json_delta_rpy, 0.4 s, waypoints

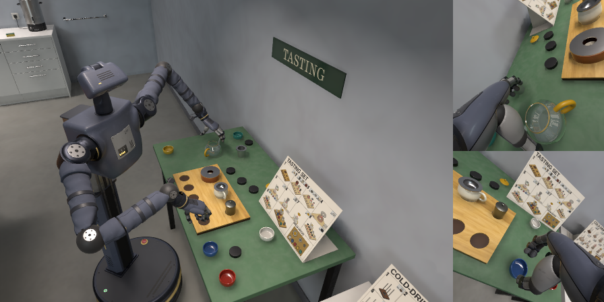R 502 -66 174, 0 0 -100, 77 64 0, 44, tips 15 17 124, 24 76 125, 6 76 125, -10 40 66, -21 39 59. L 244 628 120, 0 0 -100, -100 7 0, 96, tips 16 35 108, 21 -128 110, 4 -120 113, -13 -113 113, -29 -96 104. Base. Camera 994 -901 1186, -32 76 -56, 92 39 0

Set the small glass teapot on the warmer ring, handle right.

{"right": {"position": {"x": 0.1, "y": -0.4, "z": 0.6}, "thumb": {"thumb_x": 0.1, "thumb_y": 0.0, "thumb_z": 0.1}, "index": {"index_x": -0.1, "index_y": -0.2, "index_z": 0.0}, "middle": {"middle_x": 0.0, "middle_y": 0.1, "middle_z": 0.0}, "ring": {"ring_x": 0.0, "ring_y": 0.1, "ring_z": -0.2}, "little": {"little_x": 0.2, "little_y": 0.0, "little_z": 0.0}}, "left": {"position": {"x": 0.0, "y": 0.0, "z": -6.0}, "thumb": {"thumb_x": -0.8, "thumb_y": -5.4, "thumb_z": 4.4}, "index": {"index_x": 0.4, "index_y": 5.1, "index_z": 4.0}, "middle": {"middle_x": -0.1, "middle_y": -4.1, "middle_z": 1.1}, "ring": {"ring_x": 0.2, "ring_y": -10.7, "ring_z": -2.5}, "little": {"little_x": 0.5, "little_y": -20.5, "little_z": -11.8}}, "base": {"forward": -0.2, "left": 0.0, "turn_left": 0.0}}
